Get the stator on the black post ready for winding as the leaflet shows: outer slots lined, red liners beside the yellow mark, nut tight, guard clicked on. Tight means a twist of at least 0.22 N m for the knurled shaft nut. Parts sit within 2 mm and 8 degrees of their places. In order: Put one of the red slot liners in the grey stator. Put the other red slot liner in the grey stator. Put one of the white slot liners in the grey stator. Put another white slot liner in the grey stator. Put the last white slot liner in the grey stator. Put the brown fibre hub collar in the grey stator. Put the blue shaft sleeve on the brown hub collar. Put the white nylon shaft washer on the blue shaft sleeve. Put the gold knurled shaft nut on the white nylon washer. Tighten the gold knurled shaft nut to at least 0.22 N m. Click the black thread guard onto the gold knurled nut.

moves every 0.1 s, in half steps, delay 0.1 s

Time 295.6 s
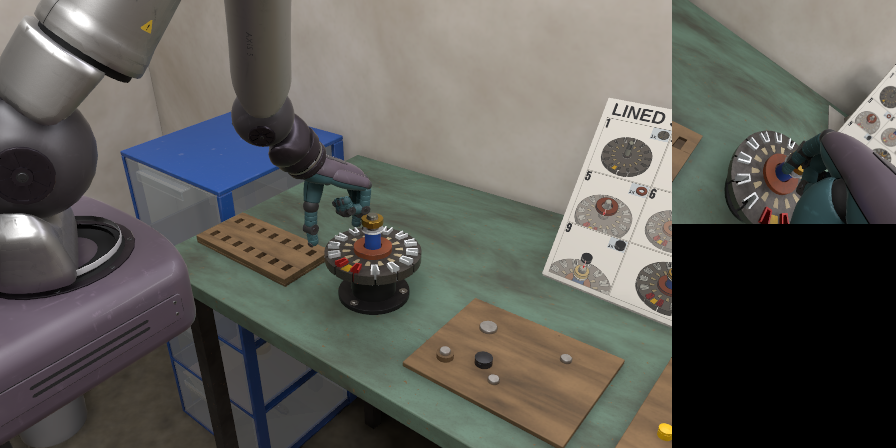C529 R493613452500600500578500562047t515501625i515582626m506544574r490540566l479539559e482482395

R541500486i498514498
R535498473i498512498
R526498459500504500500i496508498
R509498455
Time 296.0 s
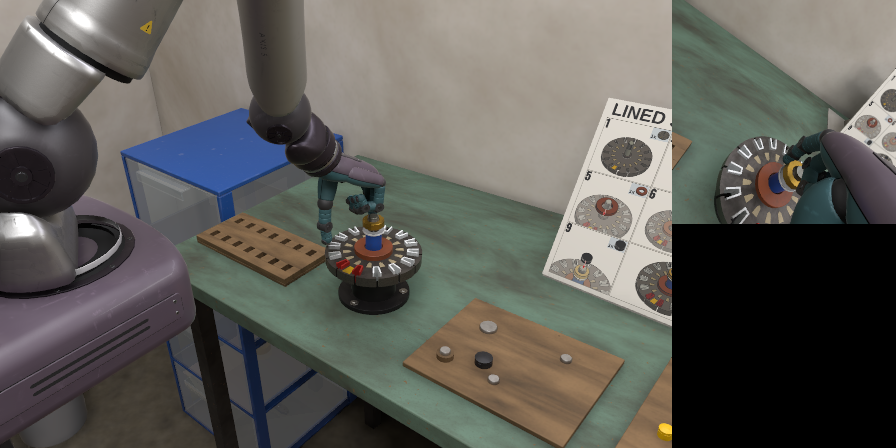C529 R499613452500600500578500563055t515501625i518597625m506544574r490540566l479539559e483483393

R490500461i496497500
R475500468i497493501
R465500480i499491502
R457500490i500489503
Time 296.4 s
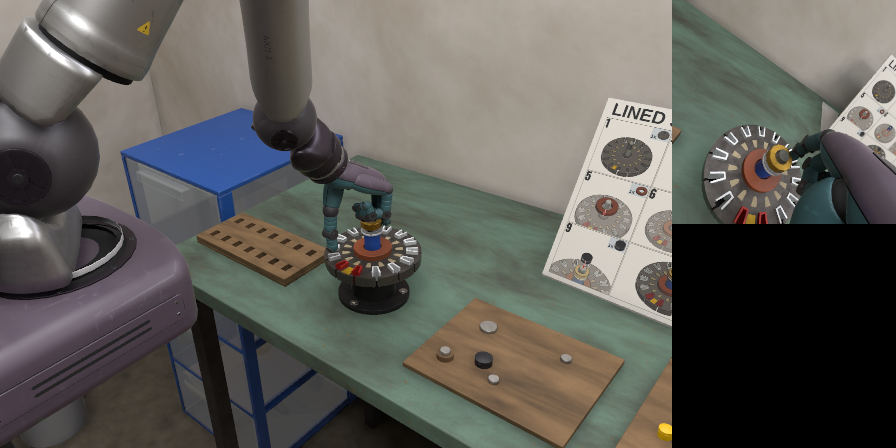C529 R499613446500600500579500562057t515501625i513603623m506544574r490540566l479539559e484482389

R456500504i502487503
R459500520i504487503e500504521
R470500536i504489502
R485502544i504495501
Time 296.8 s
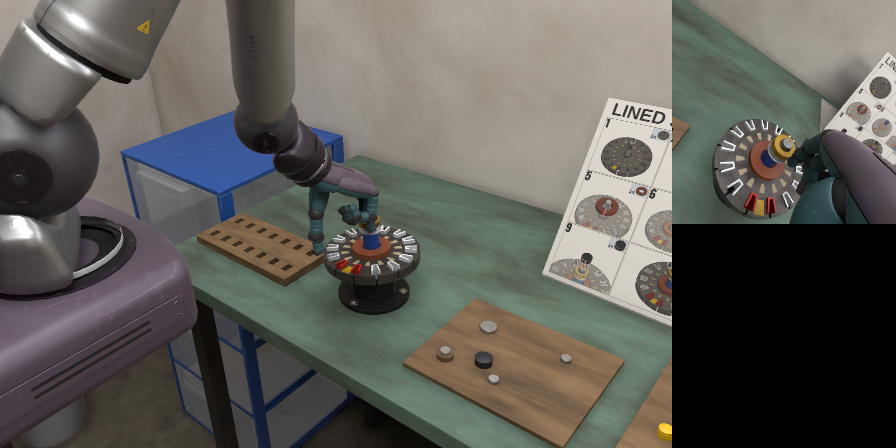C529 R495613445501600500580499560053t515501625i511595625m506544574r490540566l479539559e483481391

R510502536i502501500
R525500523i501505499
R535500510i500508499
R538498499i499511499
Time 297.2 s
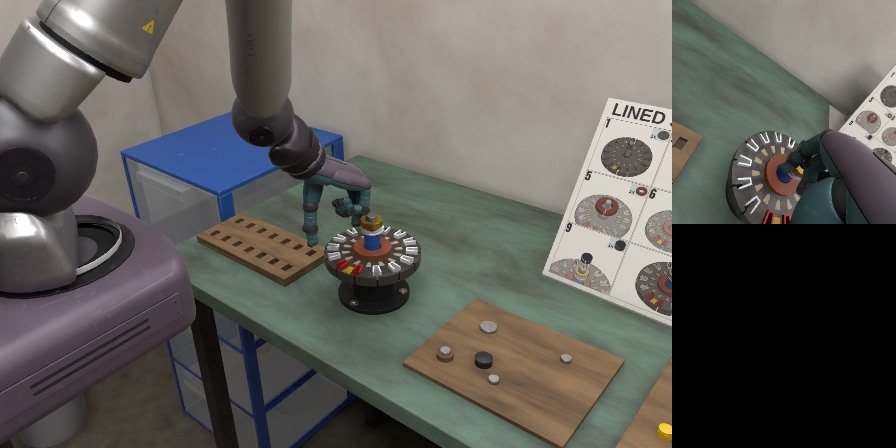C529 R493613452500600500579500562048t515501625i516584626m506544574r490540566l479539559e483483395

R539498485i498512499
R536498472i498512498
R529498460i497512498
R517500452i494506498
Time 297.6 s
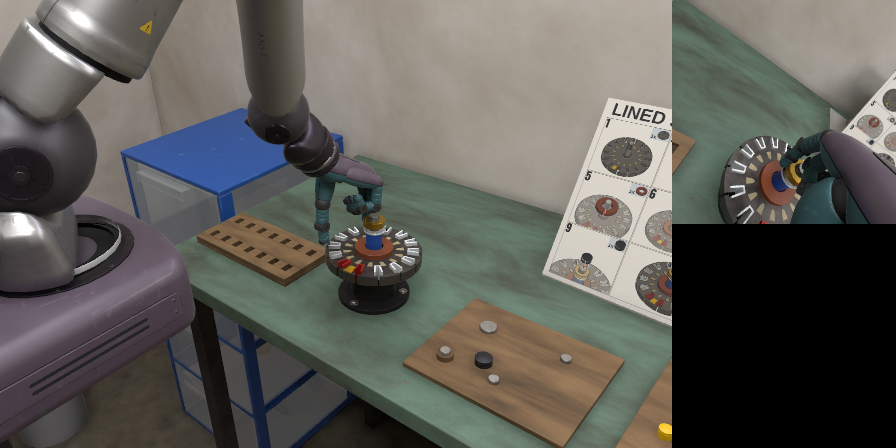C529 R497613453500600500577500563052t515501625i521593626m506544574r490540566l479539559e484483393

R492500457i495498500
R475500468i495494501
R465500480i497491502
R459500493i499489502
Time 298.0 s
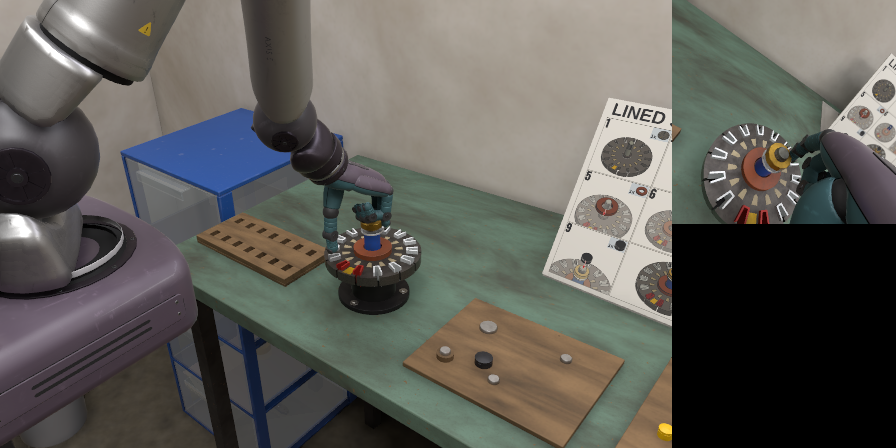C529 R499613446500600500579500562057t515501625i513603623m506544574r490540566l479539559e484482389

R458500507i501488502
R463500521i503488502e498504523
R472502538i503491502
R484504546i503496501
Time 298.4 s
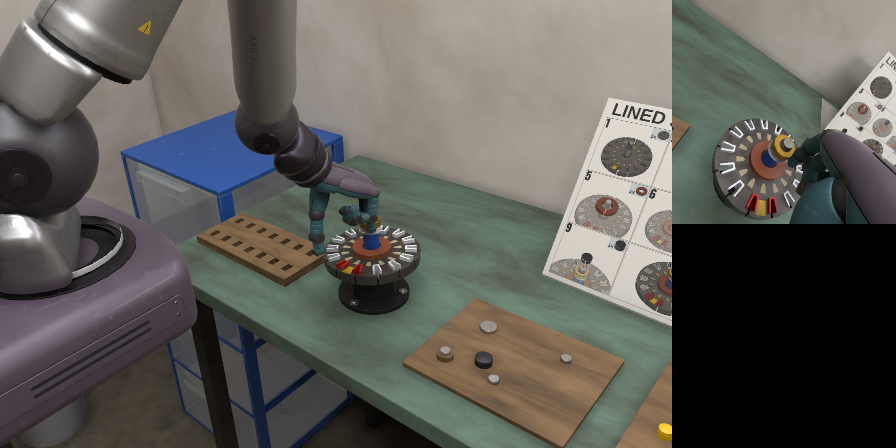C529 R495613445501600500580499560052t515501625i512591625m506544574r490540566l479539559e483482391

R508502538i503501500
R524500525i502505500
R536498511i501508500
R538498499i500510500
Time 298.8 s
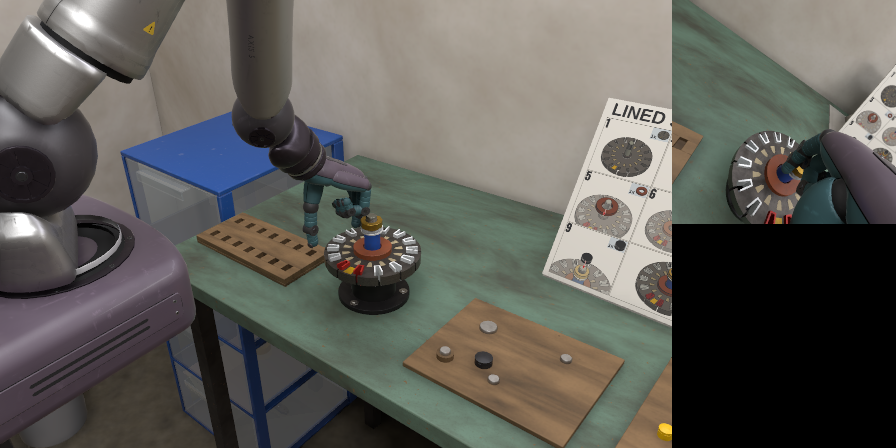C529 R493614452500600500579500562047t515501625i516583626m506544574r490540566l479539559e483483395

R539498485i499511499
R536498472i498511498
R530498458i495511498
R519500452i493505498
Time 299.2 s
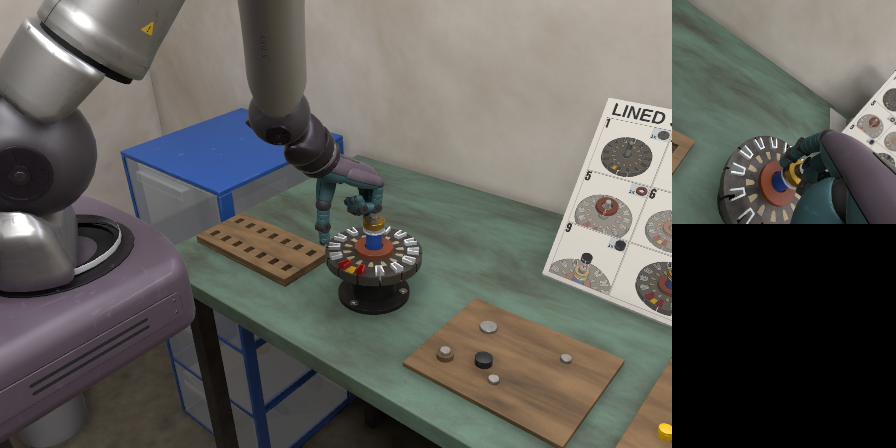C529 R497614453499600500578501563051t515501625i521589627m506544574r490540566l479539559e484483393

R506500461i494498500
Ri497494501
Ri499494501
Ri500494501
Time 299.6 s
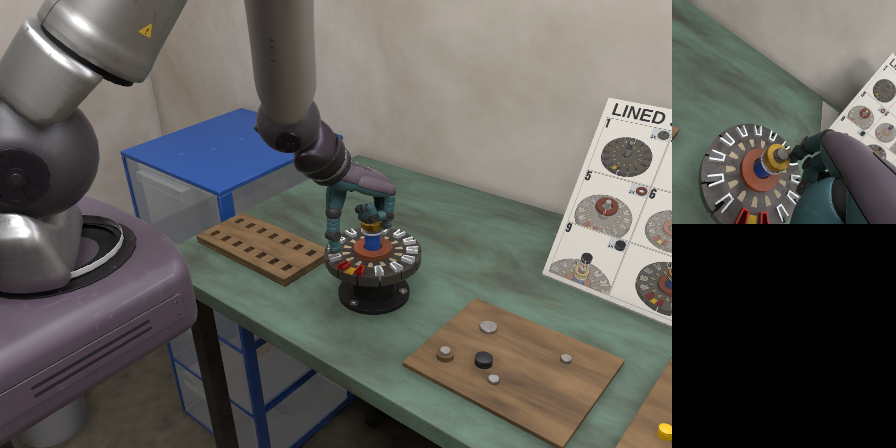C529 R501614446500600500579500562055t515501625i513598624m506544574r490540566l479539559e485483389

Ri501494501
Ri502495501
R490498495i502495501
R479500491
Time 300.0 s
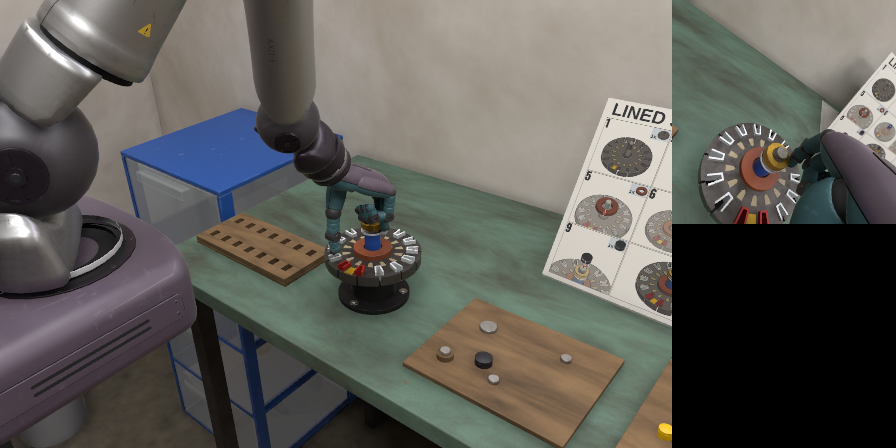C529 R501614446500600500579500561053t515501625i513593625m506544574r490540566l479539559e485483389

R467500489i502496501
R457500492i503496501
R457498502i503495501
R459498517i504495501e499502517
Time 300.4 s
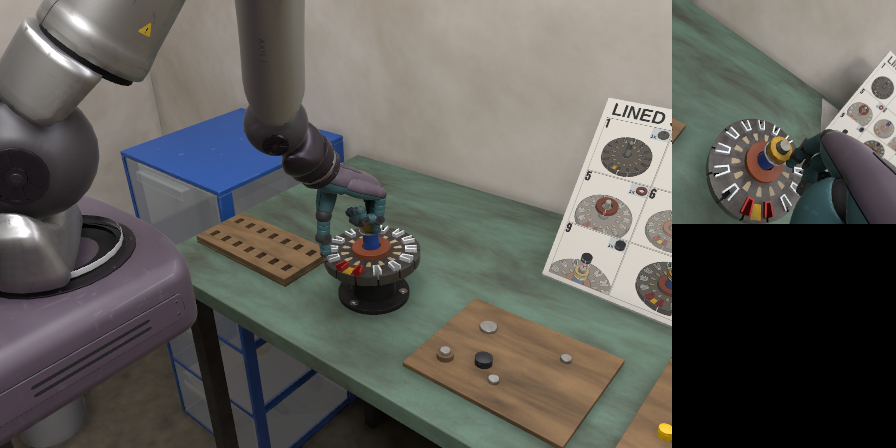C529 R497614445500600500579500561052t515501625i513592625m506544574r490540566l479539559e485482389

R469498532e498506523
R485500541i504500500e499508527
R503500540i502503500
R520498533i501505499
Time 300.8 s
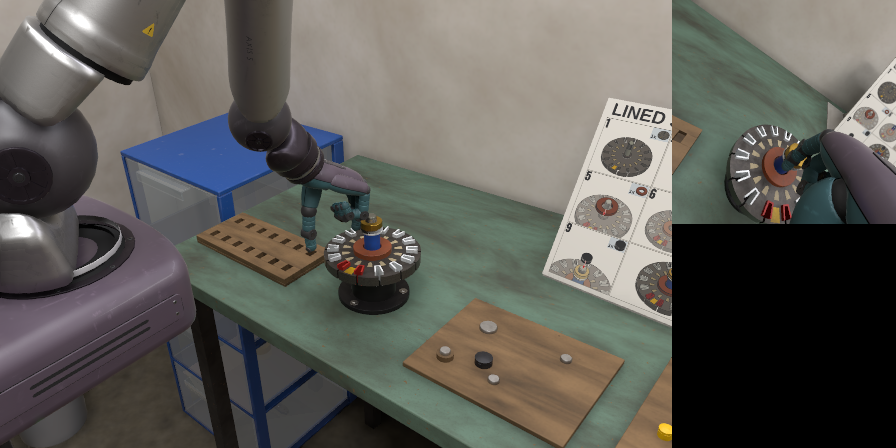C529 R492614449500600500579500561049t515501625i517586626m506544574r490540566l479539559e484483392

R529498522i500508499
R538496507i499508499
R538498492i499509499
R536498477i499509499
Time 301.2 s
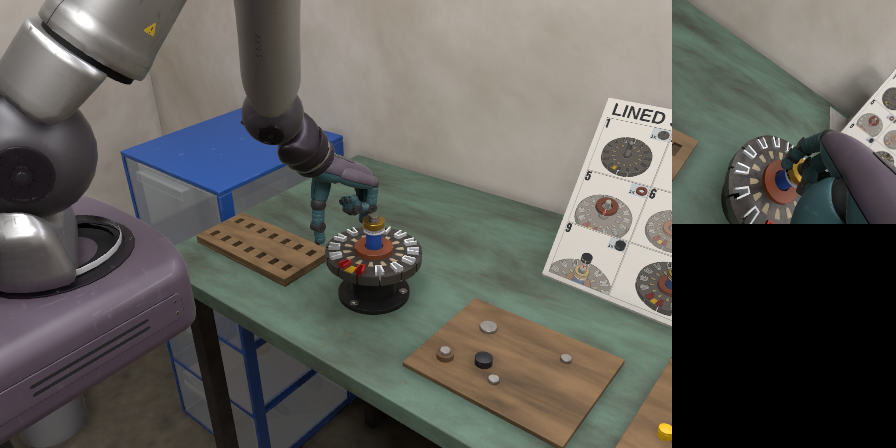C529 R496614453500600500578500562050t515501625i519589626m506544574r490540566l479539559e484483395

R527498467i496507499
R515498459i495502499
R496500459i495497500
R482500463i496493501
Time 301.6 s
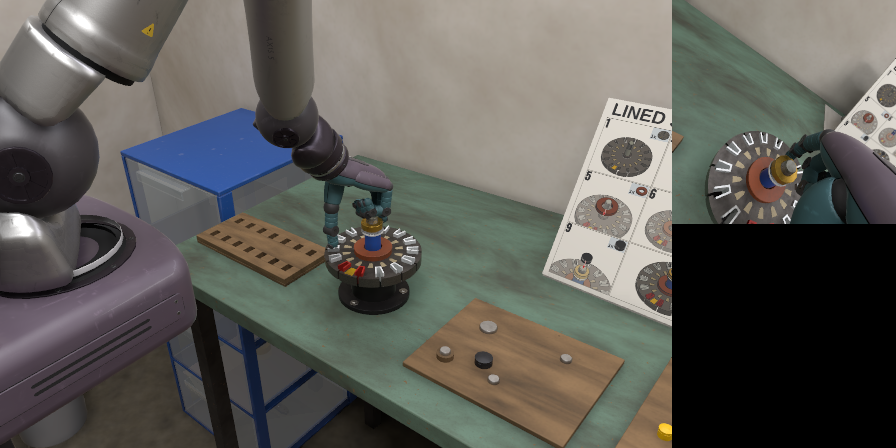C529 R500614450500600500578500562056t515501625i517601624m506544574r490540566l479539559e485483391

R470500471i497490502
R462500480i499488502
R458500494i501487503
R458500512i503486503
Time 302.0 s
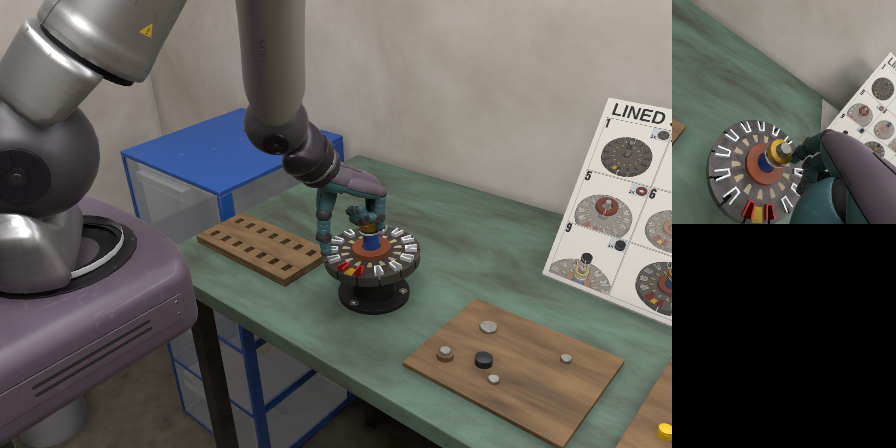C529 R497614445501600500579500561055t515501625i511599624m506544574r490540566l479539559e485482389

R468500530i504489502e500506524
R481502543i504494501
R503502540i503500500
R519500534i501505499
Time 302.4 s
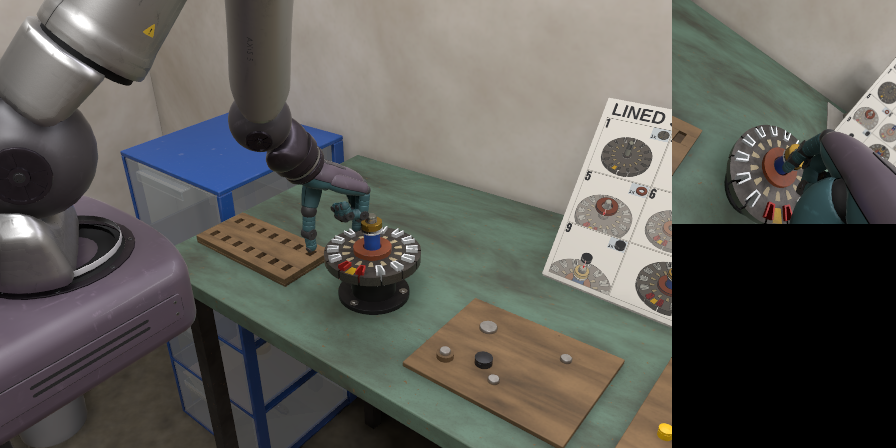C529 R492614450500600500579500561048t515501625i515584626m506544574r490540566l479539559e484483392

R524500525i500509499
Ri499512499
Ri498511499
Ri498509499
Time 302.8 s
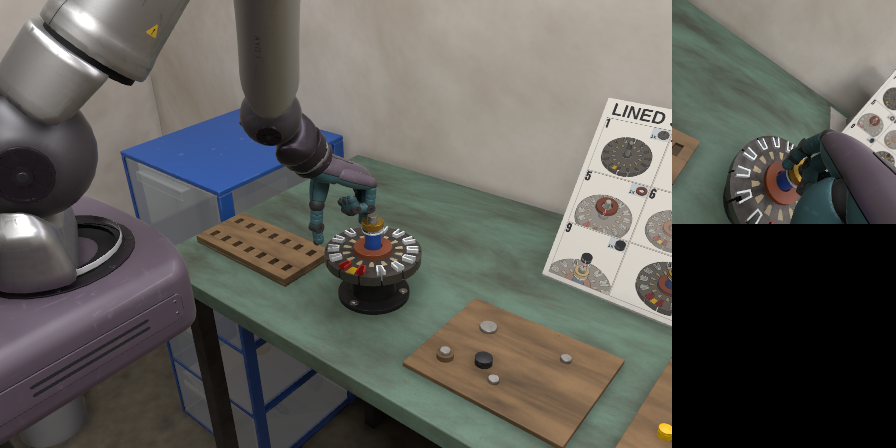C529 R495614454500600500579500562051t515501625i516589626m506544574r490540566l479539559e484484395

hold
Ri498505499
R500498497
R500496503i498501499
R498494510i498500499
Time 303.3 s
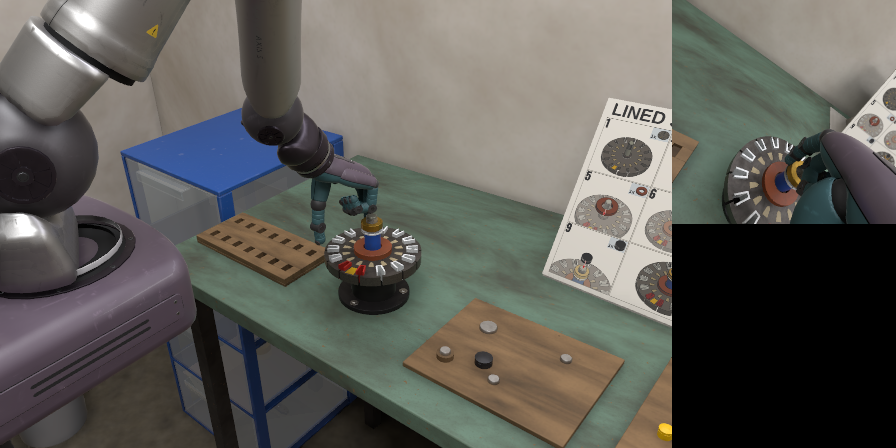C529 R495614454500600500578500562054t515501625i516596625m506544574r490540566l479539559e484484395

R498478510i498499499
R499460508500498500500i499498500
R514454504500488500500i500497501
R531462502498474501500i501497501
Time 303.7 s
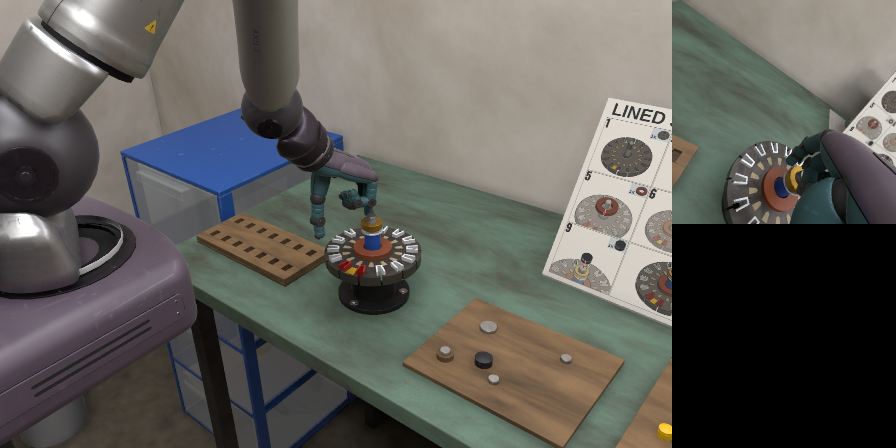C529 R495613455500600500579500562054t515501625i514595624m506544574r490540566l479539559e482482396

R547476499497464503500
R554488498498458504500
R547496497498458504500
R534500494497462503500
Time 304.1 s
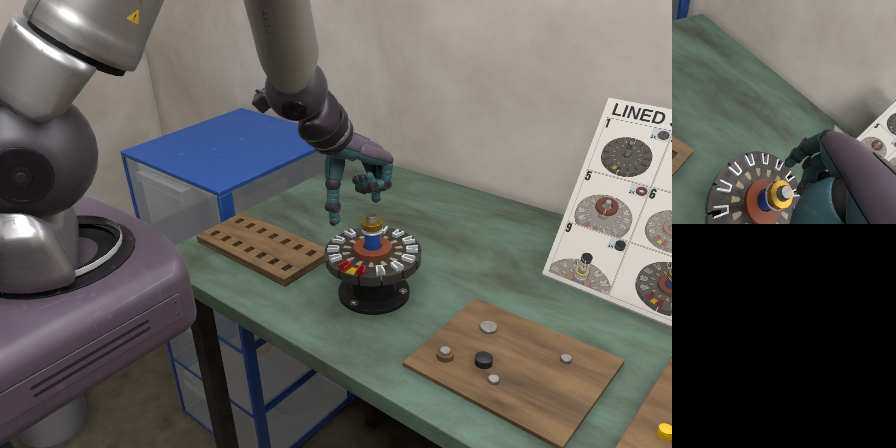C529 R501607456499600498567502574052t515501625i515592625m506544574r490540566l479539559e479478391

R519502494498472501500
hold
R502500499
hold
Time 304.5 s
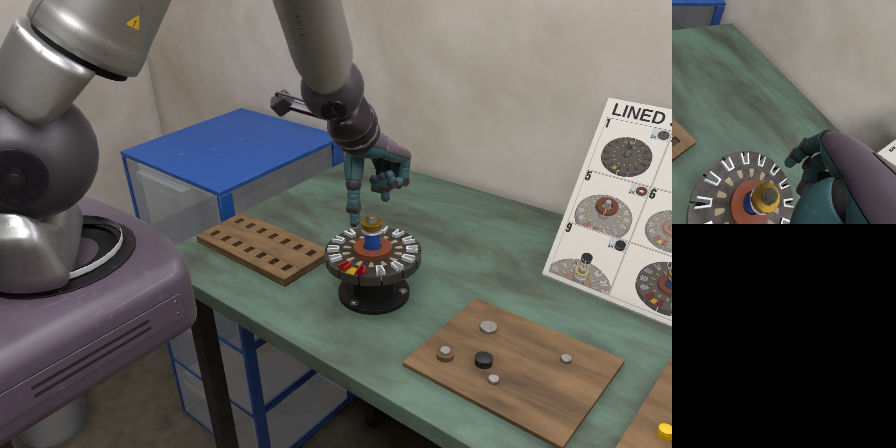C529 R506607456498600497553504585052t515501625i515592625m506544574r490540566l479539559e482480387

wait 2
Rm500500501
Rt500497500i502504501m500500510
Rt500492499i505508500m499511531
Rt500489499i506509500m499540547
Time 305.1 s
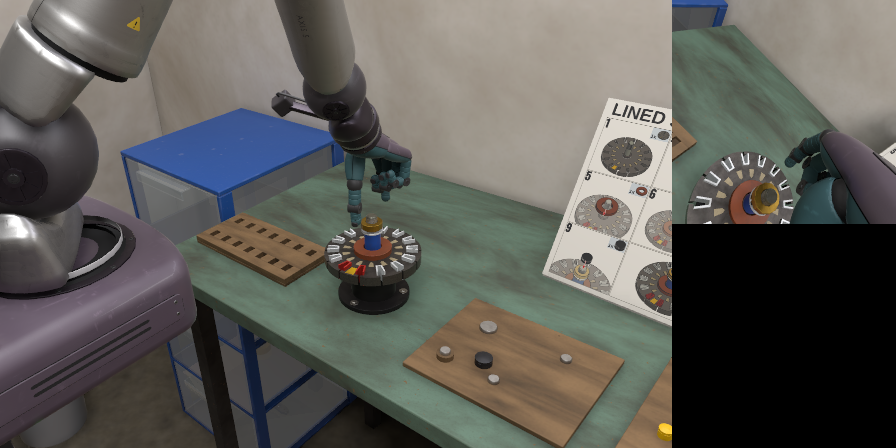C529 R506607456498600497553503585052t515501625i515592625m506544575r490540566l479539559e482480387

Rt500490498i507509498m500553540
Rm501550520
Rt500497499m501529503
Rm501513499
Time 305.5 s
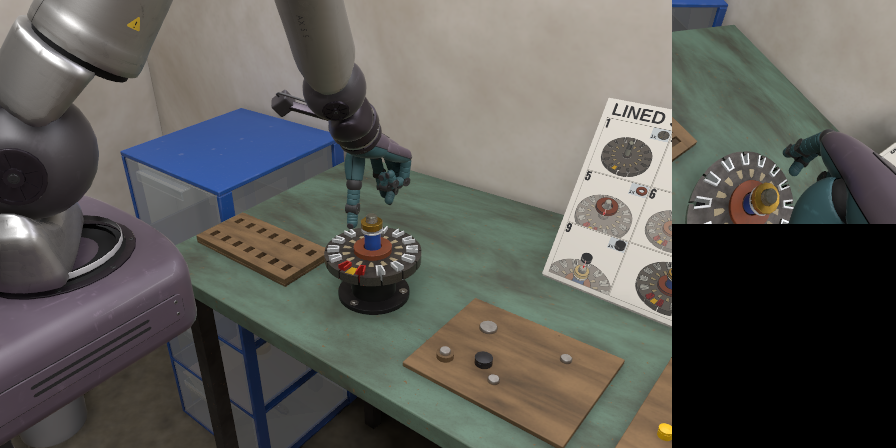C529 R506607456498600497553503585094t515489623i523603625m505593626r490540566l479539559e482480387

hold
R499502498t500516502i501493500m500490500
R499510498t500518502i501491500m500488500
R499518498m500488500
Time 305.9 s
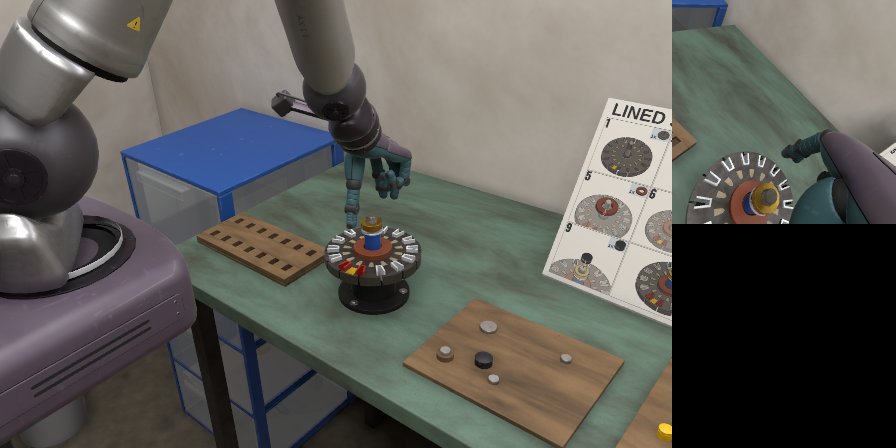C529 R506607456498600497553503585096t515490623i523601626m506604625r490540566l479539559e482480387

R500522500t500511500i500492499m500488500
R500524500t500511500i500490500m500488500
R500524500t500512500i500489500m500488500
R499520498t500510500i500488500m500488500
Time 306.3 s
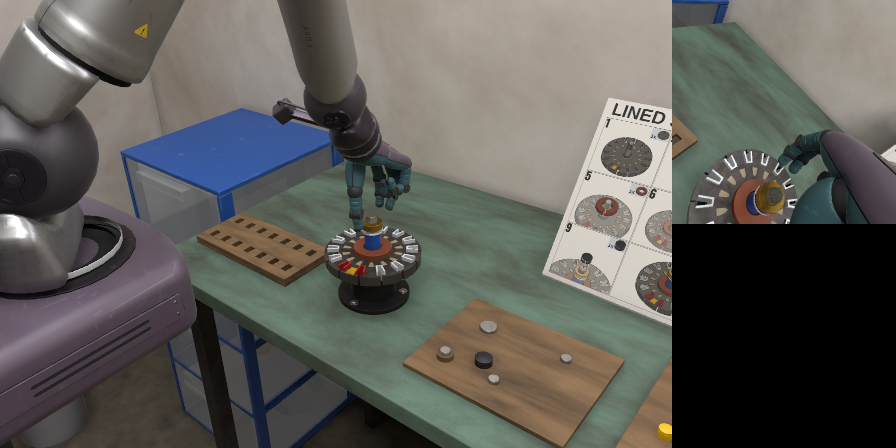C529 R506610456498600497553503585063t515509625i524588626m506586625r490540566l479539559e485483387

R499514498t500502500i500490500m500495500
R499508498t500502500i500495500m500495500
hold
R499502498t501507499i499498499m500495499r500501499l500500499
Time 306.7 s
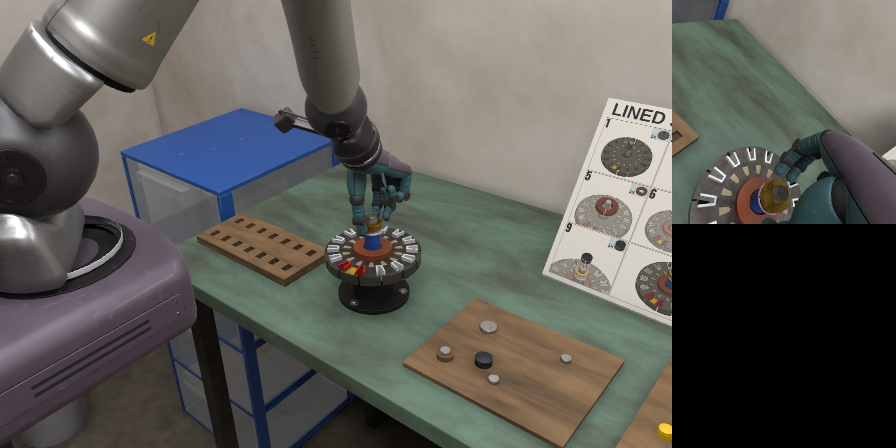C529 R506613456498600497553503585044t515517625i524576626m506577625r490540566l479539559e488485387

Rt500501500i500498500m500499500r500500501l500500501
Ri500499500r500500501
Rt500498500l500500501
Rt500504500i500496500m500496500
Rt500506500i500495500m500495500
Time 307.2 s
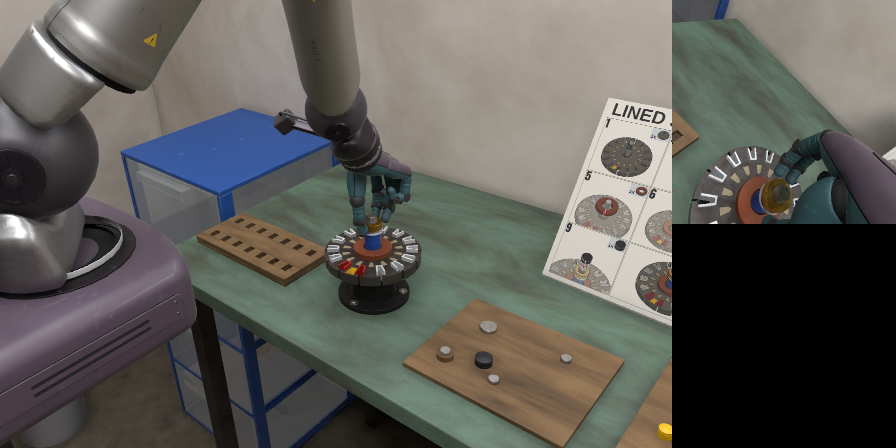C529 R506614456498600497553503585040t515519625i524574625m506574625r490540566l479539560e489486387

Ri500495500m500495500
Rt500505500i500495500m500495500
Rt500500499i500494500m500495500
R495500491t500505499i500497499m500498499
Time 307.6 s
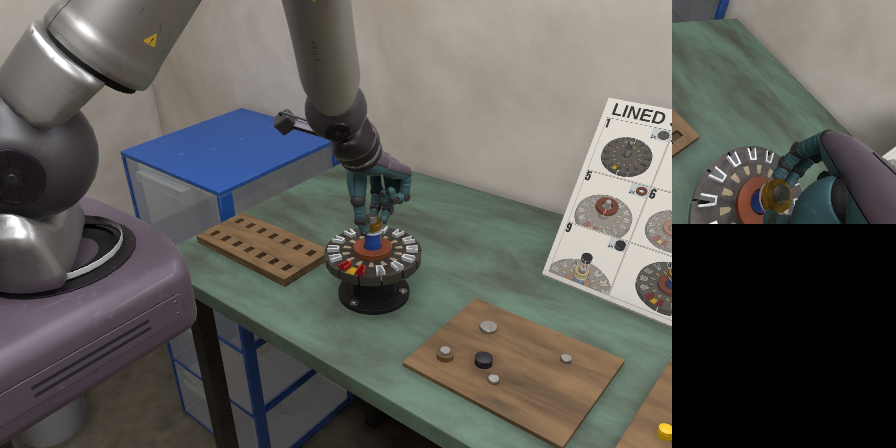C529 R506614456498600497553503585030t515524625i524569626m506569626r490540566l478539560e489486387

R489502481t502520494i499491497m500492496r500500498l501500498e507502481
R481502472t503534487i498485494m499486493r500500497l501500497e508502472
R476500466t504537484i497479493m499481492e507502471
R478500471498510501500t503534486r500500497l501500497e501498486
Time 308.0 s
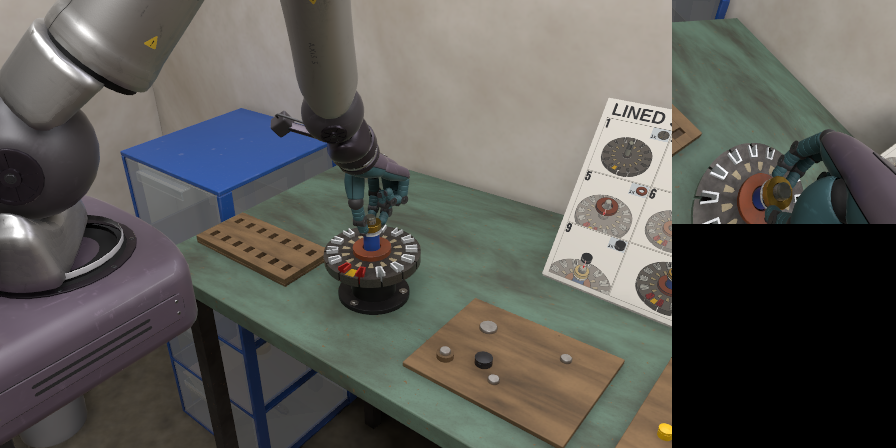C529 R505614455499600497553503585026t516528624i525569625m506569625r490540565l479539558e489486385

R479502476498524501500t503529488i495474492m500478491r500500497e492492507
R480502480497536503500t503529486i495475492m501478491l501500497e487490527
R481504484497542503500r500500497e483490538
R480504486498544504500e483492541
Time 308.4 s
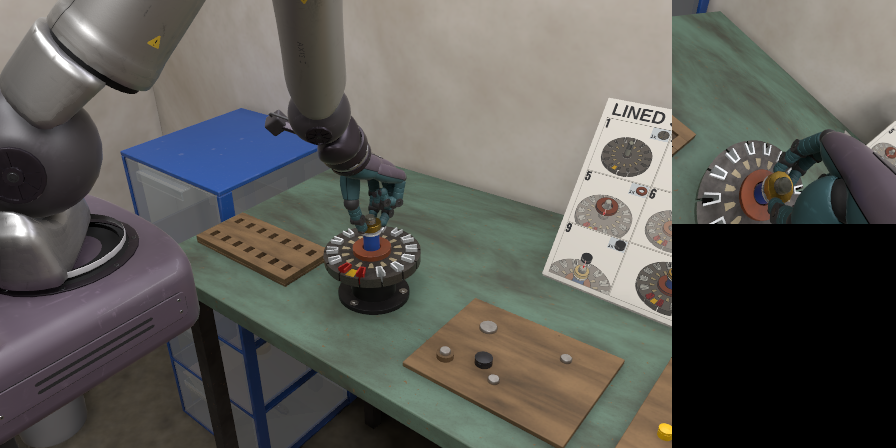C529 R504613453499600498561502579024t516536622i525575626m504573626r490540561l480539555e489485384

R481506487498544504500t503524488i496472492r500501497l500500498e484496543
R481508490497544503500e488500542
R481508490497542503500e490502540
R482508489498532501500t502519491r499501498l500501499
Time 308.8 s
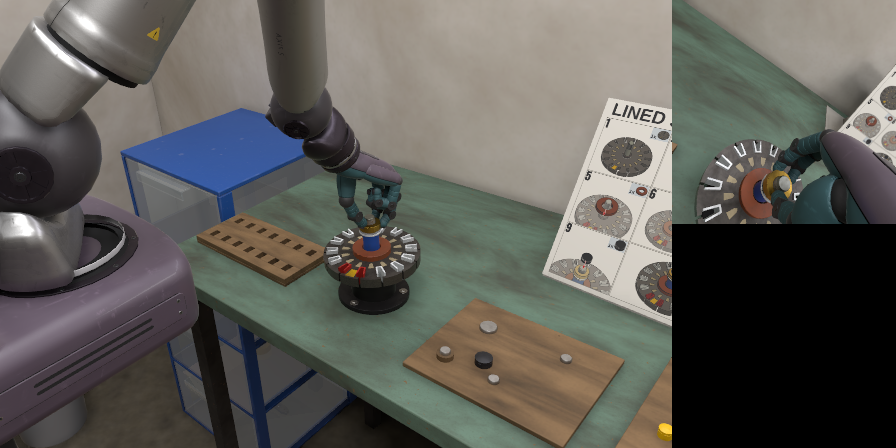C529 R503613453498600498580503560019t517542619i527577626m506575627r491540558l479539553e486484390

hold
hold
R484508487r500502499l500501499
hold
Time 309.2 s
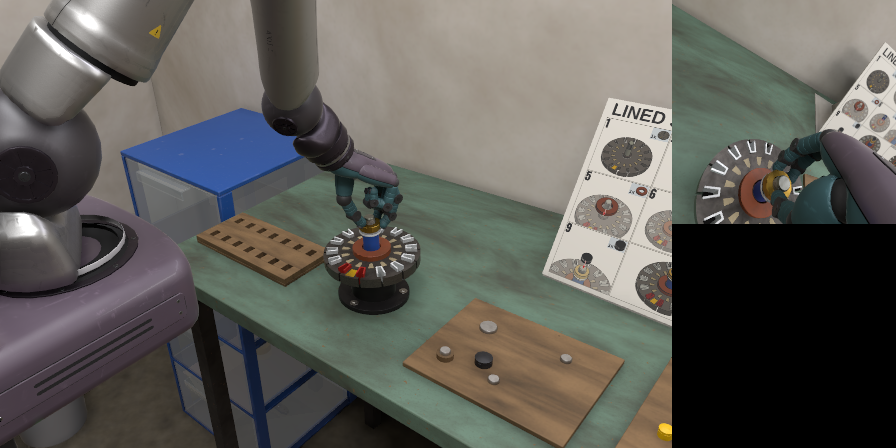C529 R503613453498600499586502550019t517543620i527577626m506575627r490541557l479540552e485484393

hold
R482508492498516501500
R482508494498532501500
R480508498498544501500
R480508498500548503500
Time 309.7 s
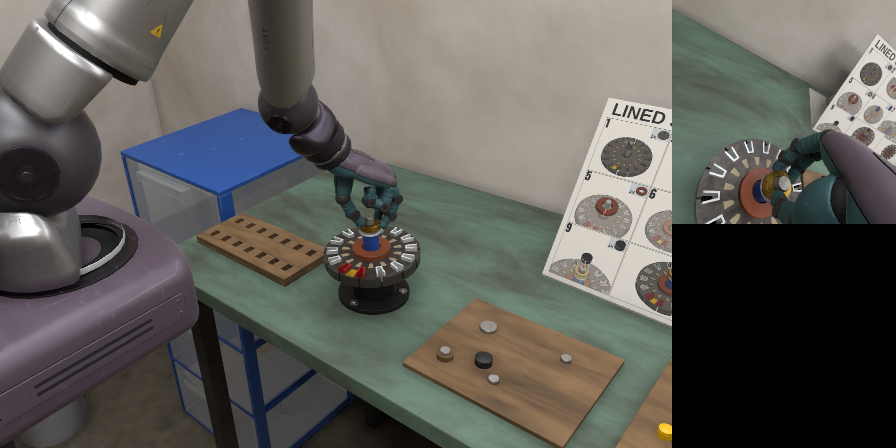C529 R503613454498600499591502541019t517542620i527577626m506575627r490543556l478541551e484484395

R480508501500548503500
R480508501498550501500
R481508503498550501500
R481508503498548501500
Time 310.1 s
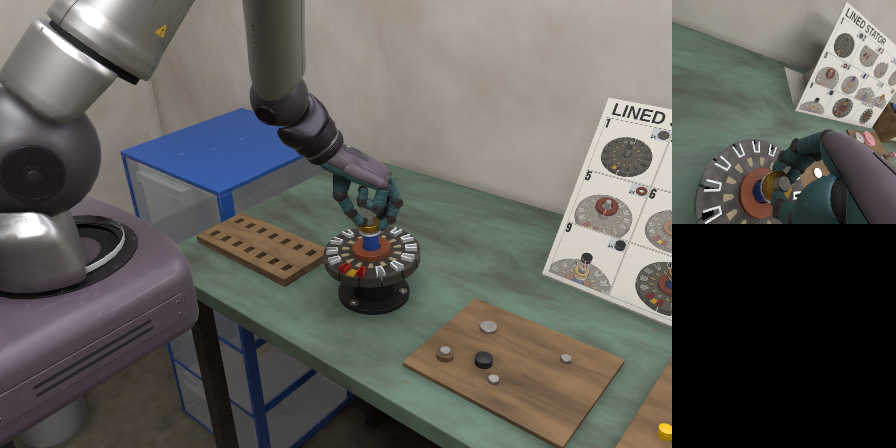C529 R502613455497600500599503515019t516542620i527576626m506575627r490543556l478541551e483485401

R481508503498534501500
hold
hold
hold
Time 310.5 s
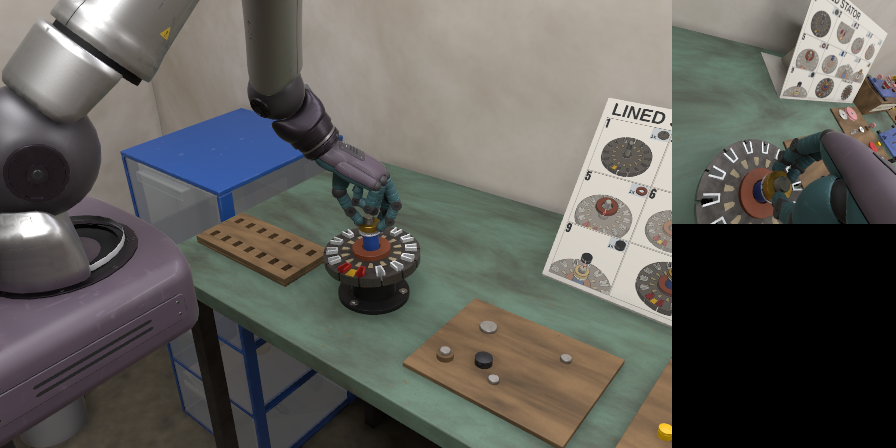C529 R502613455497600500600503498019t515542620i527576626m506575627r490543556l478541551e483487405

hold
R482508497500514503500
R482508500500528503500
R480508501498540501500e509522526
R480506501498544501500
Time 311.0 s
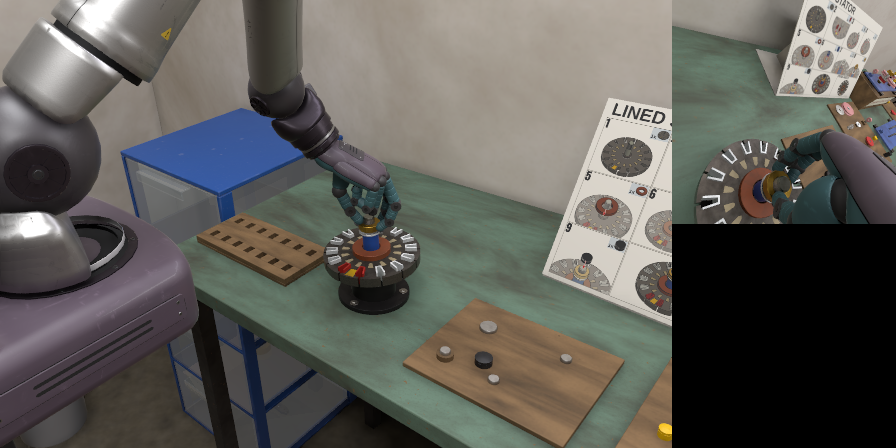C529 R502613455497600501600503491019t515542620i527576626m506575627r490543556l478541551e483487406

R479506500498546501500
R477506501498544501500
R479506500498532501500
hold
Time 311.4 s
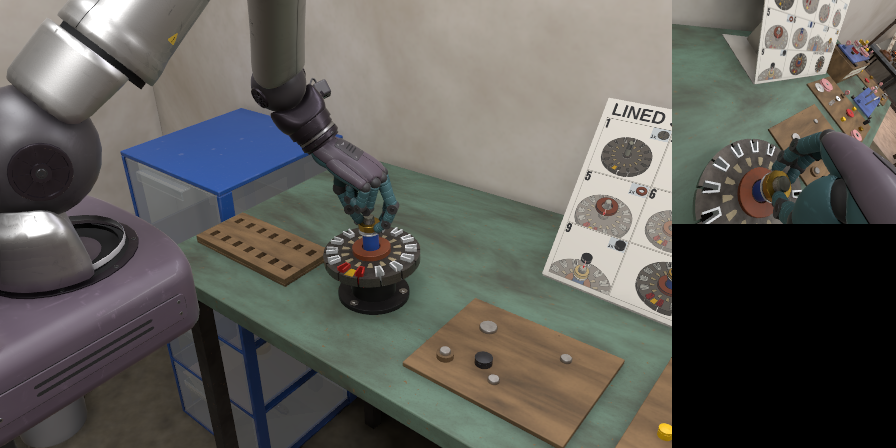C529 R502613456497600501594503467019t516542620i528576626m507575627r490543556l478541551e484490409

hold
hold
hold
R477506498500514503500
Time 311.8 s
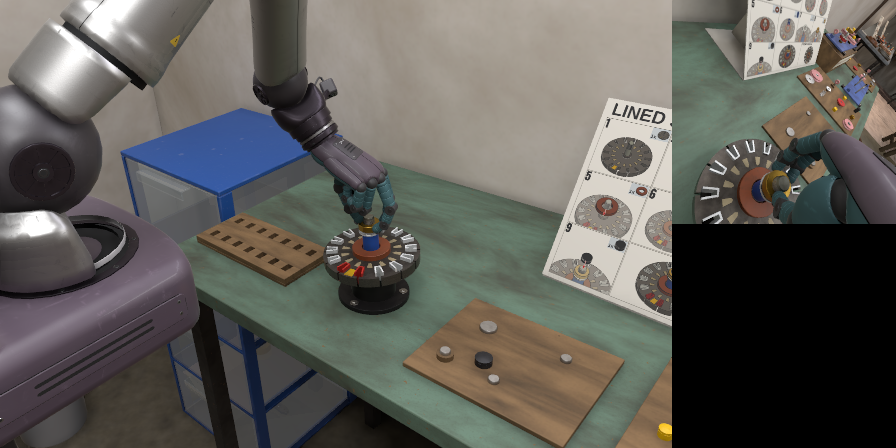C529 R502613456498600501592503460018t515542620i528576626m507575627r490543556l478541551e484491410

R476506500501526502500
R474508501500536503500
R474508501498538501500
R474508501498530501500
